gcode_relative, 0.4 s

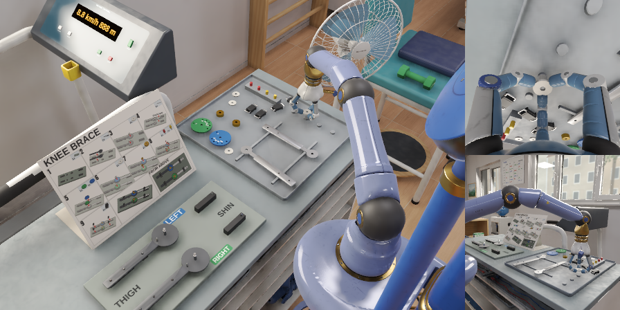R 527 -422 29, 0 0 -100, 0 100 0, 25, tips 0 -21 132, 18 9 132, -18 10 132. Base. Camera -87 742 1138, 44 -53 -72, -76 -65 1

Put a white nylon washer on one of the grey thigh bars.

G91 G1 X0.0 Y40.6 Z40.4 A0.0 B0.0 C0.2 S10.2
